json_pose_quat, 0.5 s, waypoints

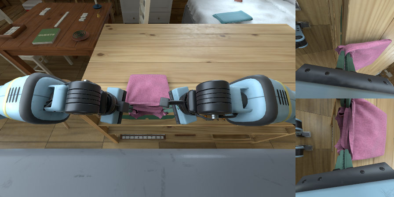R 396 -77 864, 32 35 -88, 88 23 41, 2. L 397 75 860, 32 -36 -88, 91 -15 39, 4. Base. Head 0 58. Camera 193 0 1266, 53 0 -85, 0 -100 0
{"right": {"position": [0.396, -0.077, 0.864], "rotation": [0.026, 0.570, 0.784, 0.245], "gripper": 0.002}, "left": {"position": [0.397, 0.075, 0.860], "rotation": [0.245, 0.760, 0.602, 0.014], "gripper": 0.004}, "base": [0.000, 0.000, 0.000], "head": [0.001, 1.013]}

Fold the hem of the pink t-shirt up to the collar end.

{"right": {"position": [0.396, -0.077, 0.866], "gripper": 0.020}, "left": {"position": [0.398, 0.076, 0.862], "gripper": 0.020}}
